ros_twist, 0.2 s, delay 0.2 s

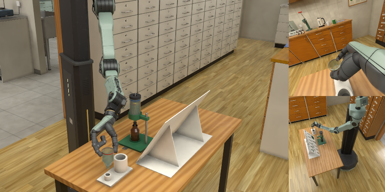R -291 -732 145, -9 -75 -66, -99 12 0, 29, tips 19 22 149, 20 88 150, 8 53 77, -13 50 69. Base. Camera -804 -1788 884, 51 77 -38, 84 -55 2

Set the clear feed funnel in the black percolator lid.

twist: {linear: {x: 0.098, y: 0.083, z: 0.120}, angular: {x: -0.03, y: 0.02, z: 0.07}}
gripper: {position: 0.014}
thumb: {thumb_x: 0.000, thumb_y: 0.000, thumb_z: 0.000}
index: {index_x: 0.000, index_y: 0.000, index_z: 0.000}
middle: {middle_x: 0.000, middle_y: 0.000, middle_z: 0.000}
ring: {ring_x: 0.000, ring_y: 0.000, ring_z: 0.000}
cmd_vel: {linear: {x: 0.000, y: 0.000}, angular: {z: 0.00}}
